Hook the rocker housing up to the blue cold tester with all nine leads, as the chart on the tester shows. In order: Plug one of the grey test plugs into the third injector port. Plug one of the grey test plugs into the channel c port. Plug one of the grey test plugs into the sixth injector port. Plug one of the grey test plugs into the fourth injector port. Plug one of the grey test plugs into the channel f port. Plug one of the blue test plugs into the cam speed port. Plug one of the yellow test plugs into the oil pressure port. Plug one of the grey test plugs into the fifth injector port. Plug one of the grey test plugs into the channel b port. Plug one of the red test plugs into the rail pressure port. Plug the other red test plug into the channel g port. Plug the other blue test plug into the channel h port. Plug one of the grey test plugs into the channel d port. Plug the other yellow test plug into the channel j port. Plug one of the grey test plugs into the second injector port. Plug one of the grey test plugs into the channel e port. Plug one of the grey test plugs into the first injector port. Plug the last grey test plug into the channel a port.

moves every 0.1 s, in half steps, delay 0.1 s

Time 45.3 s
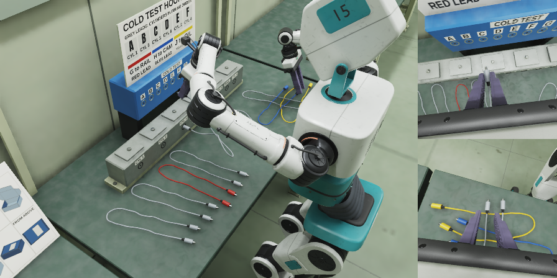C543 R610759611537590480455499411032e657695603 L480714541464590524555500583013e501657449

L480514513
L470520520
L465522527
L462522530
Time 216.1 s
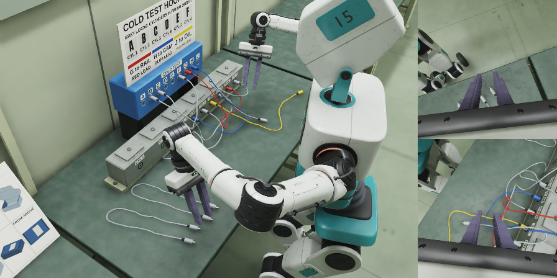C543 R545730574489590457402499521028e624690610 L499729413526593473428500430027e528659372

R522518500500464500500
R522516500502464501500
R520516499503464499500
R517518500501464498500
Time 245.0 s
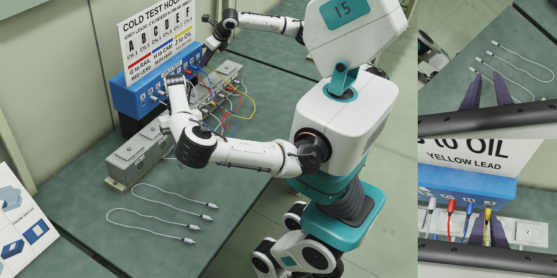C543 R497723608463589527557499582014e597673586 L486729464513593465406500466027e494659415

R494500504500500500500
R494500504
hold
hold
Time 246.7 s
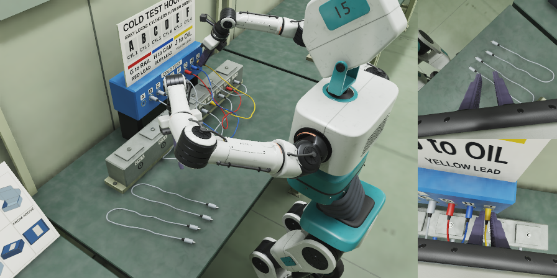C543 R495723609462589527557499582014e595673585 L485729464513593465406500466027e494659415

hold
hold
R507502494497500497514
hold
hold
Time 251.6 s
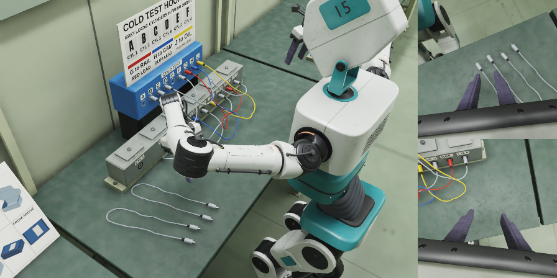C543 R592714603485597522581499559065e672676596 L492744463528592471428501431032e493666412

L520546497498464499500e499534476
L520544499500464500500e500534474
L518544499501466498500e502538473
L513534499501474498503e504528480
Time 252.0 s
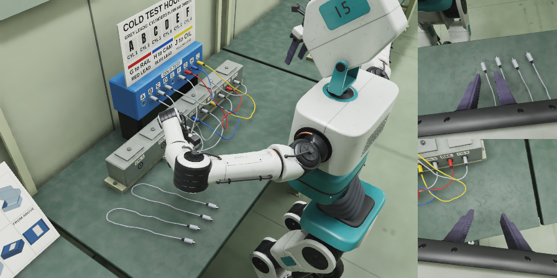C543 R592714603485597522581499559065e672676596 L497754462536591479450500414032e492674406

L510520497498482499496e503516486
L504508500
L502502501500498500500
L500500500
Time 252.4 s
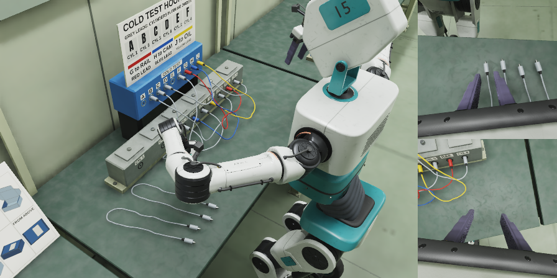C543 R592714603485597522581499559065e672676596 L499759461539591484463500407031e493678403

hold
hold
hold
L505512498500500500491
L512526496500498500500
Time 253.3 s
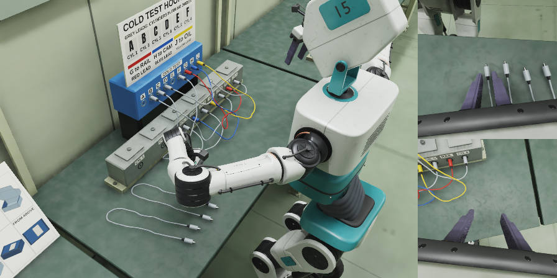C543 R592714603485597522581499559065e672676596 L504768460540591485464500407022e493680402

L517534496
L510522497
L503512499500500500500
hold
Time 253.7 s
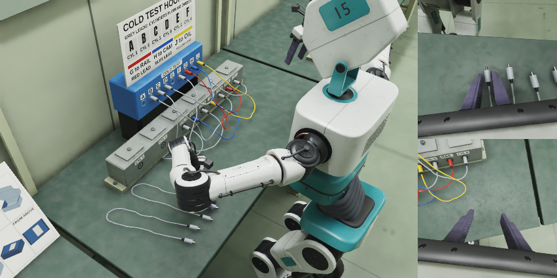C543 R592714603485597522581499559065e672677596 L507775459540591485465500406022e493684401

L500500500
hold
L500500500500500500478
hold
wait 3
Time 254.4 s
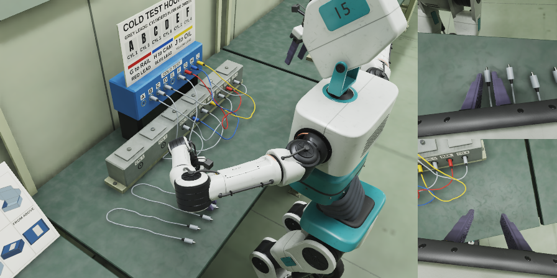C543 R592714603485597522581499559065e672677596 L507775459540591485465500406017e493684402

hold
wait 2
L499476502500506500500
L498450506500514500500
L496432511499522502500
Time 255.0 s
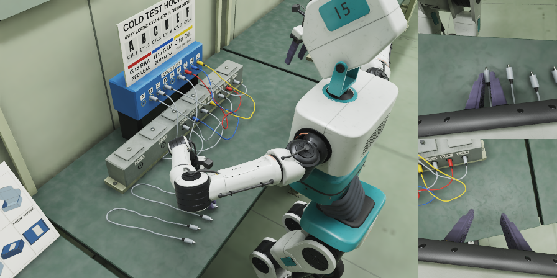C543 R592714603485597522581499559065e672677596 L507773459539591485463500407014e493684402

L496428516499530502500
L495446517500534500500
L495472517501536498500
L495486517501536498500
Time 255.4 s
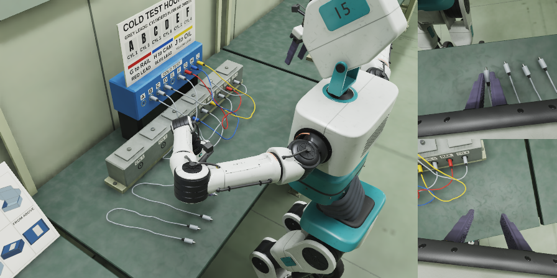C543 R592714603485597522581499559065e672677596 L505759462534591477444500417014e492679406

L494492515500536500500e489484543
L494494515500536500500
L491494516500536500500
L491494516500536500500
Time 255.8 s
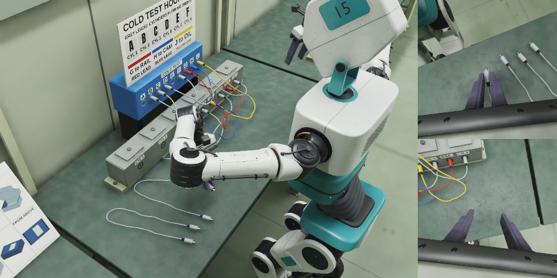C543 R592714603485597522581499559065e672676596 L504757466527591469423500436013e489676415

L493494517500536500500
L493492517500536500500
L493492519501536503500
L493494517502536501500
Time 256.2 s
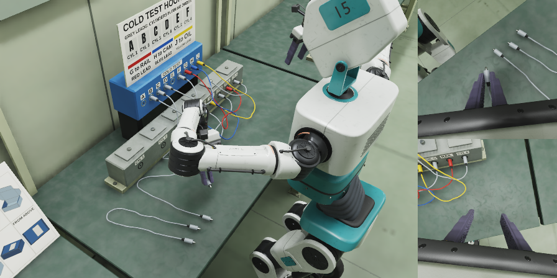C543 R592714603485597522581499559065e672676596 L502755470517591462409500459013e488675423

L494494515500538500500
L493494517500536500500
L494492519500536500500e501486529
L494492519500536500500
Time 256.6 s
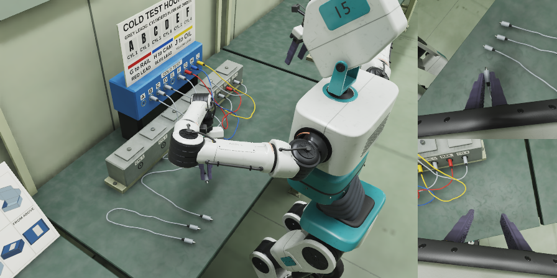C543 R592714603485597522581499559065e672676596 L501754474506591459401500487013e488673429

L494494519500536500500
L493494519500536500500
L493492519500536500500
L493492519500536500500
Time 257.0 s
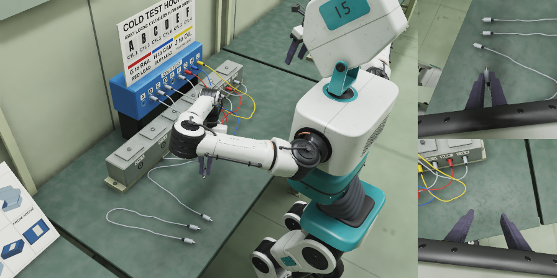C543 R592714603485597522581499559065e672676596 L499752478494591459401500515013e488671435

L494494519500536500500
L493496519500536500500
L491496518500536500500
L487498516500536500500
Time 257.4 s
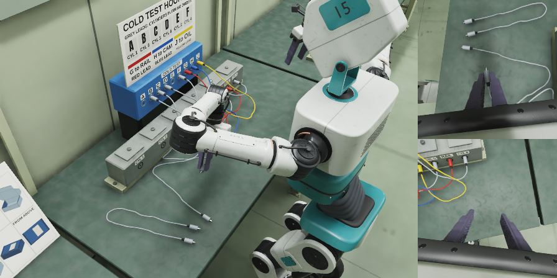C543 R592714603485597522581499559065e672676596 L498751482483591462409500541013e488670438

L485500516502536501500e502492501
L485502516500536500500e503492499
L487502516500536500500e501496498
L485502516500536500500
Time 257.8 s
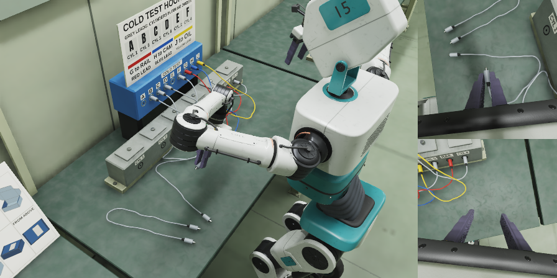C543 R592714603485597522581499559065e672677596 L495751486473591468424500565013e489669439

L485502516500536500500
L485504516500536500500
L487502516500536500500
L487502516500536500500
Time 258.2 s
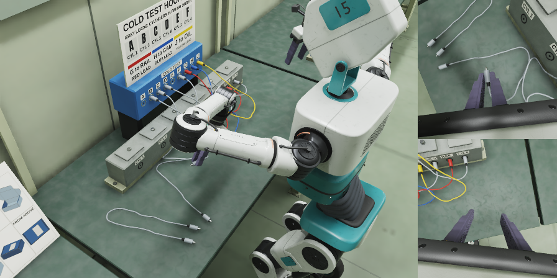C543 R592714603485597522581499559065e672676596 L492752490465591477445500584013e489669437

L486504518502536501500
L486504518502536501500
L489502517500536500500
L489502517500536500500
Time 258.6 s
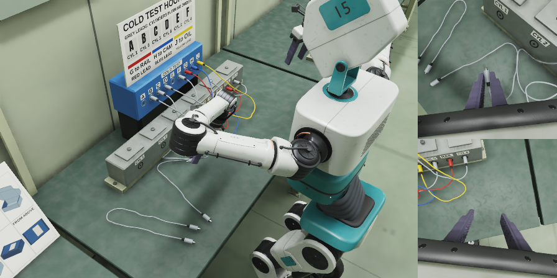C543 R592714603485597522581499559065e672676596 L489752494460591488470500596013e488670434

L489502517500536500500
L489502517500538500500e503498477
L489502517500538500500e503498477
L489502517500536500500
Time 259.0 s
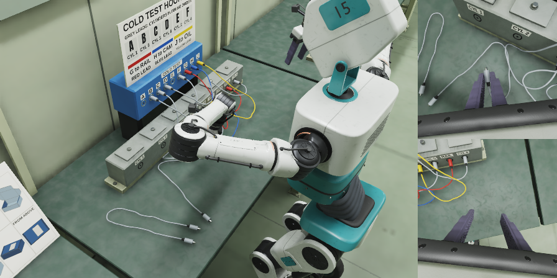C543 R592714603485597522581499559065e672677596 L487753498458591499499500600013e489670430

L491504518501536498500
L489504517501536498500
L484504519500536500500
L473508530502536501500
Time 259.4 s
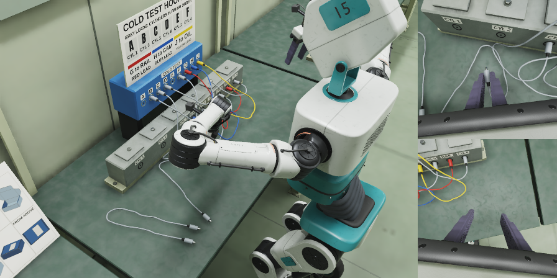C543 R592714603485597522581499559065e672677596 L484753501460591511526500596013e489671424

L460516540502534501500
L446524547500530500500
L439528551500524500500e494510526
L447520539502514501500e496506526
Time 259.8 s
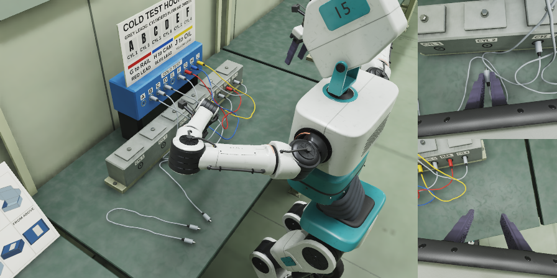C543 R592714603485597522581499559065e672677596 L476757509464591520550500587013e488674424

L464512526
L482506512
L494500504
hold
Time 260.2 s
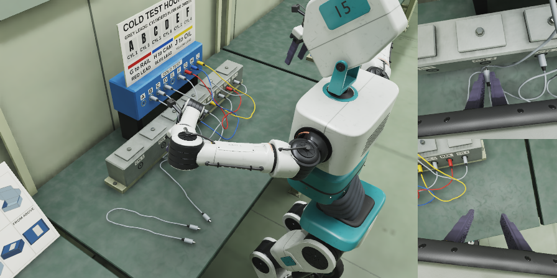C543 R592714603485597522581499559065e672676596 L468760516466591523555500583013e487675428

hold
L497496503
L494494504499500502500
L492496503
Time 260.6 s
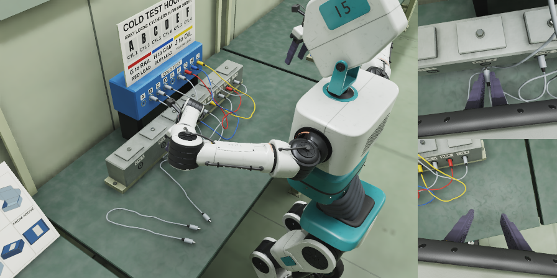C543 R592714603485597522581499559065e672676596 L467760516465591523555500583014e487675428

L492498503
L494500504
L496500505
L494500504
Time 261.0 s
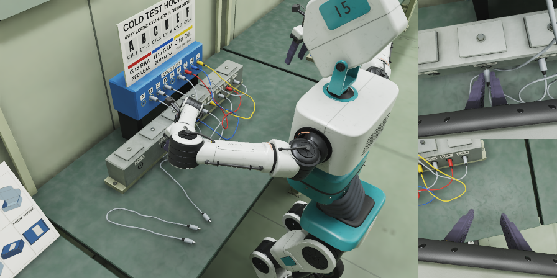C543 R592714603485597522581499559065e672676596 L466759517465591523556500583014e487675429

L492500503
L492500503
L492498503
L492498503
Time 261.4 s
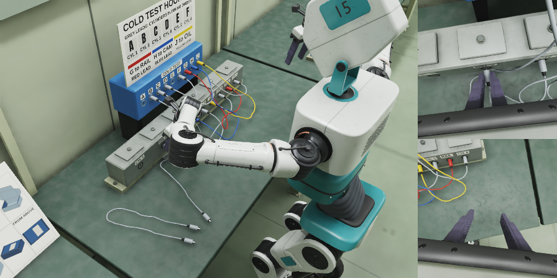C543 R593714603485597522581499559065e672676596 L465759517465591523556500583013e487675429

hold
hold
L491498505
L489496506
L486496507
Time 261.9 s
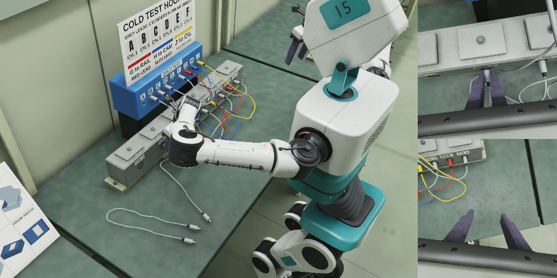C543 R593714603485597522581499559065e672676596 L465759518466591522555500583014e487675430

L485496509
L484496508
L483496510
hold
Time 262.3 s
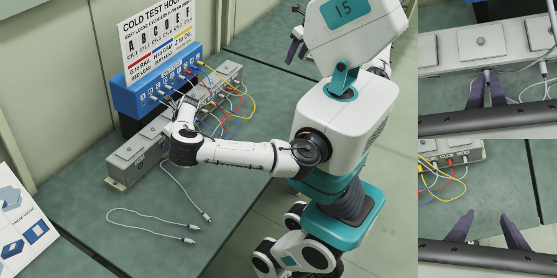C543 R593714603485597522581499559065e672676596 L464759518466592522556500583014e487675430

L489494506
L492494503
L497494501
L501494498
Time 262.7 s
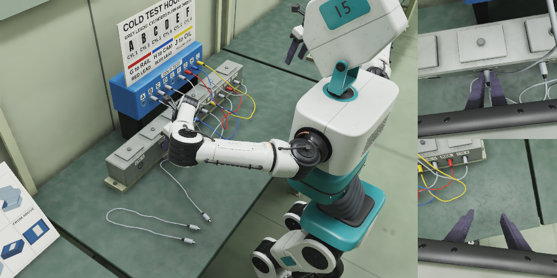C543 R592714603485597522581499559065e672676596 L464759518466591523556500583014e487675430

L504494495
hold
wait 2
L504494495500500500515
L504494495500500500514
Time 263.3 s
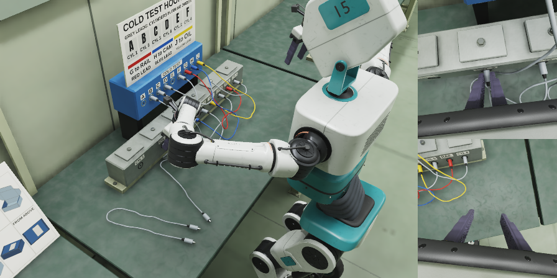C543 R592714604485597521581499559065e672676596 L464759518465591524556500583014e487675430

hold
hold
hold
hold
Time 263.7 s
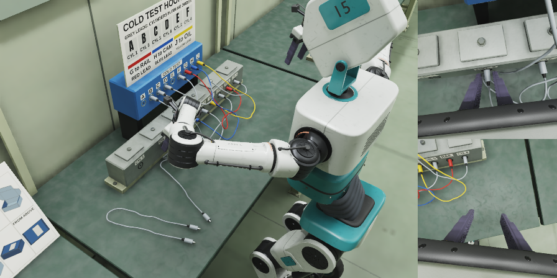C543 R592714603485597522581499559065e672676596 L464758518465591524556500583028e487675429

hold
hold
L503498499
L510480496
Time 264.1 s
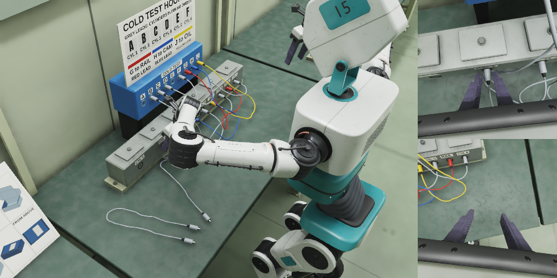C543 R592714603485597522581499559065e672676596 L464758517465591524556500583028e487675429

L518458488500498500500
L528444473500490500500
L536442459500482500500
L537456450498474499500
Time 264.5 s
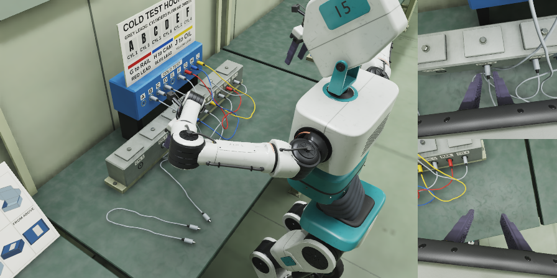C543 R592714603485597522581499559065e672676596 L468751514464590523553500585028e488672425

L534474449498468499500e509478484
L528488451500464500500
L522494455500462500504
L516498461498462499500
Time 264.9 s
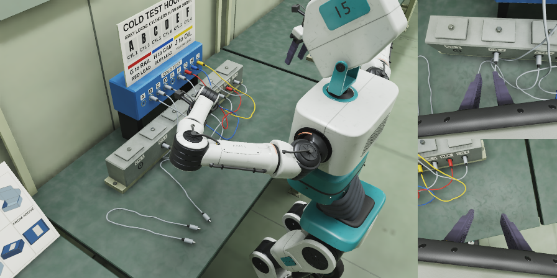C543 R592714603485597521581499559065e672676596 L476744504459590514532500595028e490668420

L511500468498464499500
L509502471498464499500
L510504470498464499504
L508502469500464500497
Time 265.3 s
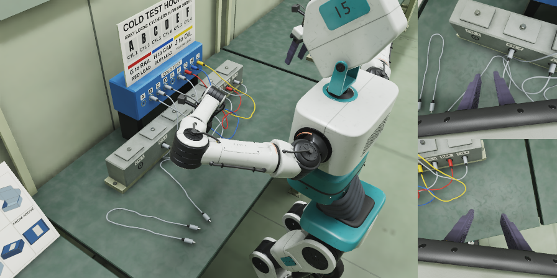C543 R592714603485597522581499559065e672676596 L478743496457590502505500600032e490667422

L510502470500464500500
L510502470500464500500e502490512
L510502470497464501500e502490512
L511502472497464501500
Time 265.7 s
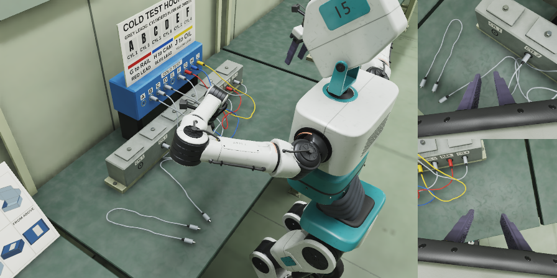C543 R592714603485597522581499559065e672676596 L480744489459590490477500597028e490666424

L513502473500464500500
L512502470500464500500
L510502470500464500500
L512502470500464500505
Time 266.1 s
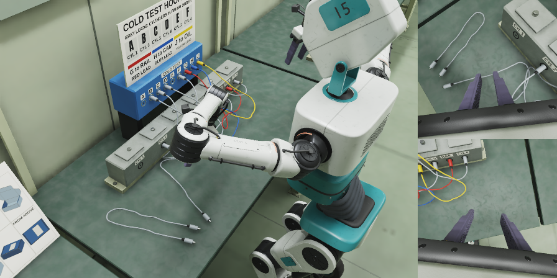C543 R592714603485597522581499559065e672677596 L483744483462590479451500587029e490666425

L514502471500464500500
L514502471500464500500
L514502471498464499500
L512502470498464499497
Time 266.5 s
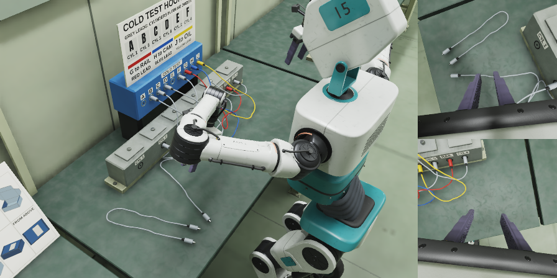C543 R592714603485597522581499559065e672677596 L486745476470590469429500570034e490667425

L511504472500464500500e501498492
L512508475499464502500
L513510477499464502500
L511512479498464499500
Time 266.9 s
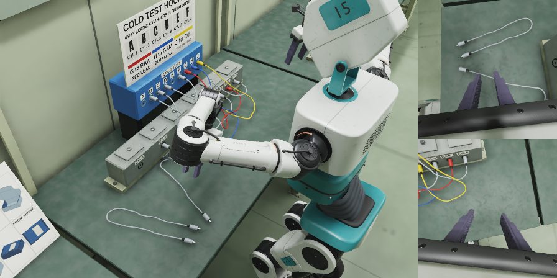C543 R592714603485597522581499559065e672676596 L488746470479590462412500548031e490667423

L508514480498464499500
L507516481500466500500
L509516482500466500500
L509516482500464500500
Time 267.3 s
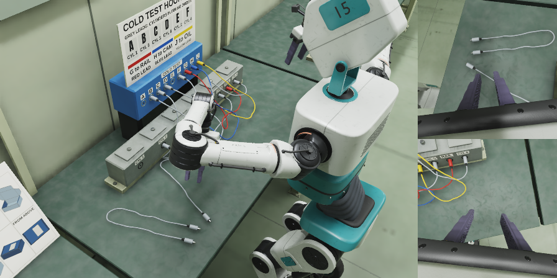C543 R592714603485597522581499559065e672676596 L490749465490590457402500522031e489669422

L509516482500464500504
L509516482500464500500
L509516482498464499500
L509516482498464499497e502506484
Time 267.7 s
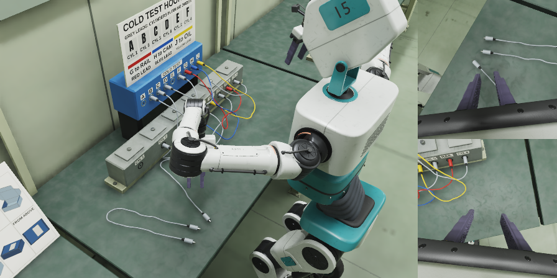C543 R592714603485597522581499559065e672676596 L492752461503590456400500494035e489672418

L510516485500464500500e504504480
L510516485500464500500
L509516482500464500500
L509516482500464500500
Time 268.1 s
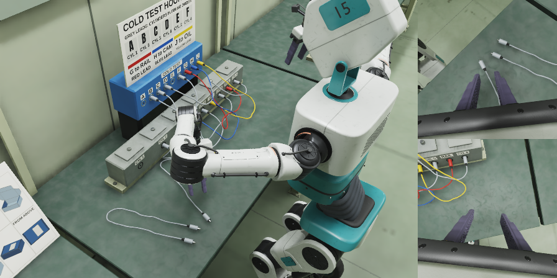C543 R592714603485597522581499559065e672677596 L494756457515589458406500467035e490674414

L509514484500466500500
L504512489500474500500
L503508493500484500500
L501504496498492499500
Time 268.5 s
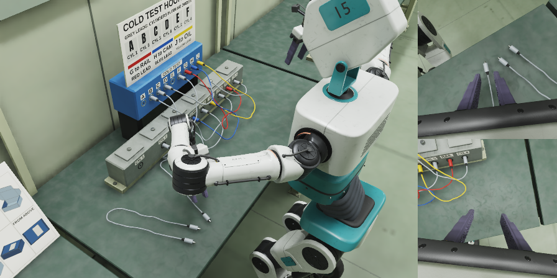C543 R592714603485597522581499559065e672676596 L496759454525589463417500445032e491677408

hold
hold
hold
L504512495502500501491
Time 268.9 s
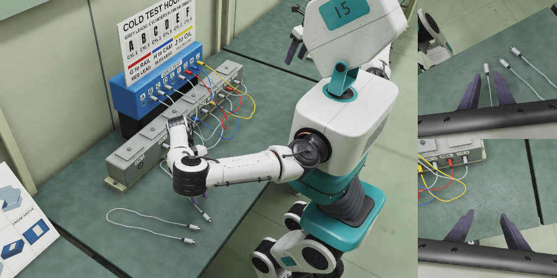C543 R592714603485597522581499559065e672676596 L496760453527589463419500441032e491677408

L508524490502498501500
L510536485500496500500
L513544484500496500500
L516546483500496500500
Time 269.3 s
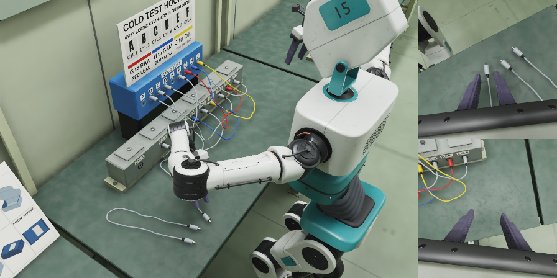C543 R592714603485597522581499559065e672676596 L498766451528589464420500440023e492680406

L515544480
L510534485e503522486
L507524492e503516488
L504512495
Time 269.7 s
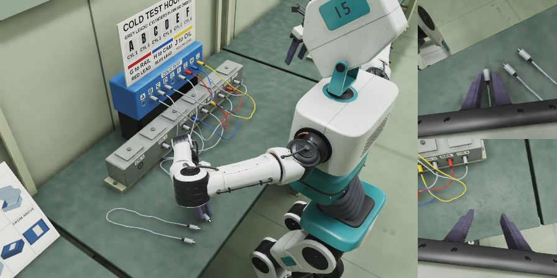C543 R592714603485597522581499559065e672676596 L501774447528589464421500439023e492684404

hold
hold
L500500500500500500477
hold
hold
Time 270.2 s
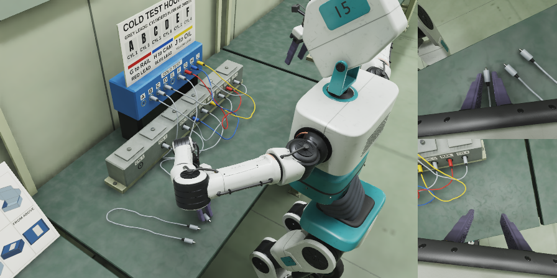C543 R592714603485597522581499559065e672676596 L501775447528589464421500439022e492685403

hold
hold
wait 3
L498476506500504500500
L497450514500510500500
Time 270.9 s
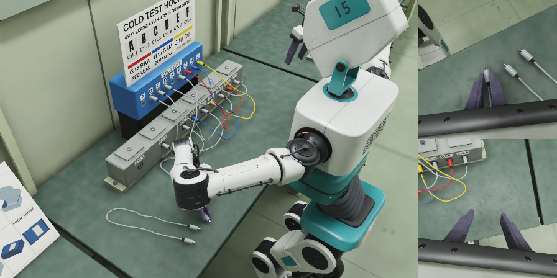C543 R592714603485597522581499559065e672676596 L501775447528589464421500439014e492685403

L496430520498516499500
L494420526498522499500
L494428532498530499500
L494446536498534499500e489468549
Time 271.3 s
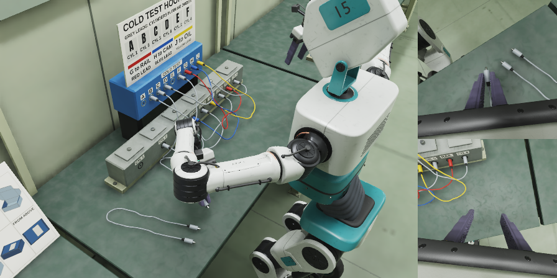C543 R592714603485597522581499559065e672676596 L500759452522589460413500451014e492680406

L496460537498536499500e490470552
L496468537500536500500e491476548
L497472540500536500500
L497472540500536500500
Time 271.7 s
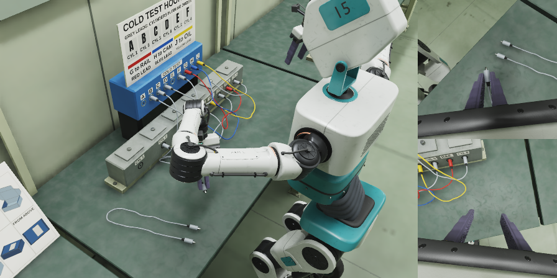C543 R592714603485597522581499559065e672676596 L499749462509589455402500481014e489673419

L494472541500536500500
L494470541501536498500
L494470541501536498500e506462543
L496470542500538500500e511456543
